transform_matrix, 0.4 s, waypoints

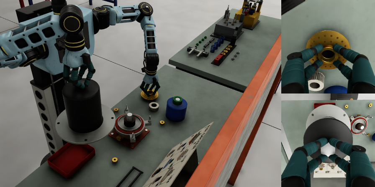R 419 -260 449, 0 0 -100, 1 100 0, 3, tips 19 -9 130, 19 10 128, -19 9 127, -19 -9 127. L 358 312 34, 0 0 -100, 43 90 0, 19, tips 19 17 129, 19 -18 130, -19 -19 130, -19 18 130. Base. Camera 971 -743 953, -43 67 -61, 83 56 3
right matrix: -1.000 0.006 0.000 0.419 0.006 1.000 0.000 -0.260 0.000 0.000 -1.000 0.449; gripper: 0.003; thumb: 0.019 -0.009 0.130; index: 0.019 0.010 0.128; middle: -0.019 0.009 0.127; ring: -0.019 -0.009 0.127
left matrix: -0.904 0.428 -0.004 0.358 0.428 0.904 0.000 0.312 0.003 -0.002 -1.000 0.034; gripper: 0.019; thumb: 0.019 0.017 0.129; index: 0.019 -0.018 0.130; middle: -0.019 -0.019 0.130; ring: -0.019 0.018 0.130
base: 0.000 0.000 0.000

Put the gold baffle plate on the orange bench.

right matrix: -1.000 0.005 0.003 0.418 0.005 1.000 -0.001 -0.260 -0.003 -0.001 -1.000 0.453; gripper: 0.000; thumb: 0.014 0.007 0.121; index: 0.019 -0.007 0.118; middle: -0.019 -0.012 0.115; ring: -0.019 0.013 0.114
left matrix: -0.905 0.426 -0.001 0.356 0.426 0.905 0.004 0.315 0.003 0.003 -1.000 0.017; gripper: 0.003; thumb: 0.018 0.002 0.122; index: 0.020 0.012 0.114; middle: -0.018 0.011 0.114; ring: -0.018 -0.012 0.114
